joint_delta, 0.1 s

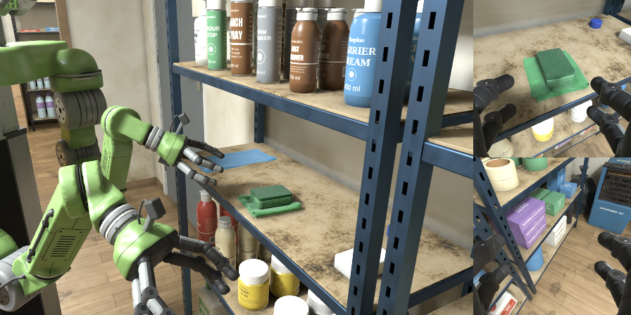R joints 6 -4 56 92 142 99 -115, 644 -289 87, 86 -22 -47, -26 -97 0, 99, tips 18 -58 147, 18 57 147, -18 57 147, -18 -58 147. L joints -29 -25 64 114 97 122 -113, 497 157 102, 84 28 -46, 32 -95 0, 82, tips 18 49 147, 18 -49 147, -18 -49 147, -18 49 147. Torso joints 475. Camera 818 -678 452, -28 90 -34, 95 30 0

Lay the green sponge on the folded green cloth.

R500501499499500499501501t500500500i500500500m500499500r500500500 L479444517555499522472501t500500500i500500500m500500500r500500500
